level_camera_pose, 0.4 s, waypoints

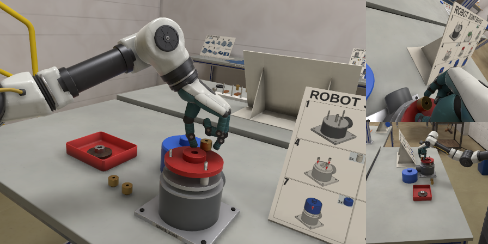R 65 238 556, 0 100 -1, 100 0 7, 19, tips 15 23 124, 15 70 126, 7 44 74, -10 41 66, -21 39 59. Base. Camera 387, 3 33 94, 100 -8 0
R516559389500600499600500507019t500500500i500500500m500500500r500500500l500500500 B500500500

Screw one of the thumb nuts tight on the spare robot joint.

R516559389500600500593500537018t499500500i500499500r500500499
